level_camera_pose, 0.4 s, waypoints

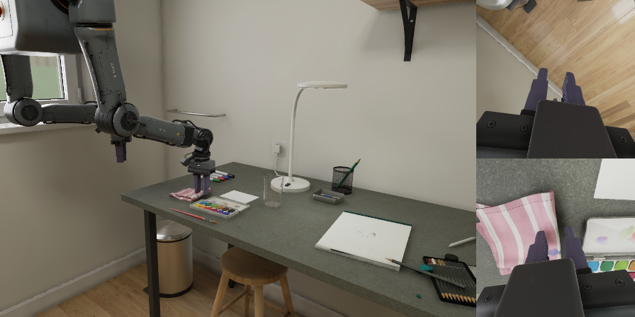R -134 422 1224, 0 100 0, 90 0 -43, 26. L -513 355 1446, 0 100 0, -1 0 -100, 24. Base. Camera 1199, 0 23 97, 100 -1 0
R466606556500600500590500457026 L372589612500600500499500400024 B500500500

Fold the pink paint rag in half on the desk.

R467594553500600500585500447060 B500499500
